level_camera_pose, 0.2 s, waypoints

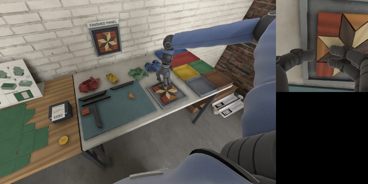R 200 687 708, 0 100 0, 45 0 -89, 27, tips 0 -25 158, 15 24 160, -15 24 160. Camera 1529, 0 75 67, 100 0 0
R550672427500600500545500411027t500500500i500500500m500500500

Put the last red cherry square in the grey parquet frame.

R547665426500600500545500411031t500496500i500504500m500504500
